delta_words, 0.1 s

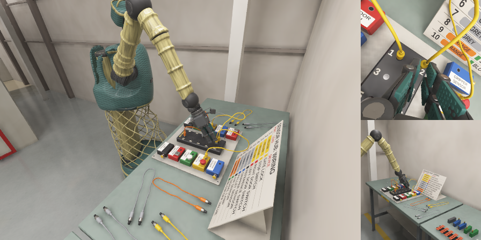R 140 555 705, 47 83 -29, -26 -19 -95, 14. Base. Camera 1510, -3 52 85, 100 5 0

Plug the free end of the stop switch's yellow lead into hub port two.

R left 1 down 4 away 1 tipaway 1 close 14 B500500500
